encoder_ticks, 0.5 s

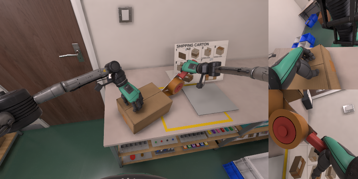R joints 88 37 -132 46 26 19 36, 708 -349 955, 60 -23 -77, 50 86 14, 38, tips -12 -13 117, 21 41 66, 5 40 66, -10 35 62, -20 33 61. L joints 63 27 -74 79 -79 79 94, 428 16 949, 6 -4 -100, 64 77 1, 40, tips 15 -20 124, 21 -73 125, 4 -76 126, -12 -76 122, -27 -79 109. Torso joints 371. Base. Head 0 45. Camera 91 -1 1430, 69 0 -72, 0 -100 0
3048,2470,549,2572,2348,2264,2453,38,-12,-13,117,21,41,66,5,40,66,-10,35,62,-20,33,61,2764,2353,1206,2949,1150,2945,3112,40,15,-20,124,21,-73,125,4,-76,126,-12,-76,122,-27,-79,109,371,0,0,2048,2048,2560

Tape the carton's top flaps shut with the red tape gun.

3070,2493,567,2614,2263,2253,2536,40,-12,-13,117,20,42,60,5,42,61,-9,37,56,-19,34,58,2757,2351,1201,2944,1144,2939,3105,43,15,-19,124,21,-75,126,4,-76,126,-12,-77,121,-27,-79,109,373,0,0,2048,2048,2560
